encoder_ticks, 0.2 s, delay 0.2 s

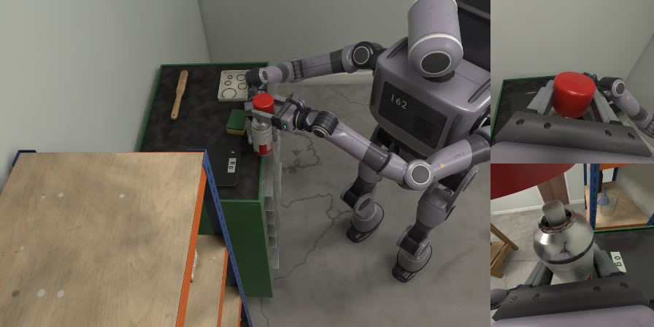R joints 34 54 -8 103 -84 69 -30, 515 -285 114, 55 71 -45, 79 -61 1, 69. L joints 82 -17 -58 60 -106 33 -10, 498 -290 245, 27 -95 -13, -96 -27 -1, 64. Torso joints 368. Camera 1089 456 1211, -34 -51 -79, -75 65 -10
2435,2667,1958,3222,1094,2830,1705,69,2979,1857,1391,2731,842,2418,1938,64,368

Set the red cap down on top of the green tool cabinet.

2543,2626,1891,3071,996,2794,1718,59,2926,1867,1364,2750,828,2386,1923,54,368
